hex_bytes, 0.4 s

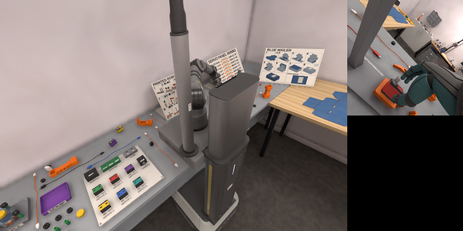R 316 713 1098, 2 100 -1, 62 -2 -79, 38, tips 13 14 105, 20 64 106, 6 64 105. Base. Camera 785, -7 62 78, 99 11 0

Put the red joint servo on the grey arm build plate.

8468267C184C86D6F569F8007B78007FF852800801851801800800800
